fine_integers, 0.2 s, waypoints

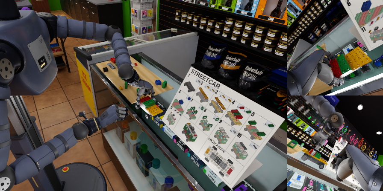R 452 -51 74, 78 37 -50, 45 21 87, 0, tips 21 44 80, 18 47 124, 6 43 74, -10 40 66, -22 39 60. L 543 93 52, -1 -1 -100, -83 -56 2, 50, tips 15 -2 124, 15 -90 126, 6 -43 70, -10 -41 61, -22 -40 55. Base. Camera 511 -748 674, 2 82 -58, 100 -3 0
45218,-5055,7371,12555,19703,11422,0,2090,4385,8028,1772,4737,12444,573,4320,7447,-1015,4005,6592,-2236,3905,5984,54330,9274,5155,27594,-14757,-153,5003,1508,-162,12445,1542,-9032,12576,613,-4298,7027,-980,-4107,6080,-2187,-3971,5475,0,0,0

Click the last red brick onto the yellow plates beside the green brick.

45221,-5054,7366,12556,19703,11423,0,2113,4466,7988,1680,4830,12507,572,4321,7439,-1023,4014,6562,-2231,3907,5976,54344,9269,5641,27593,-14757,-152,4875,1513,-329,12447,1517,-9009,12582,614,-4328,7372,-983,-3970,6403,-2081,-3824,5743,8,-1,-3
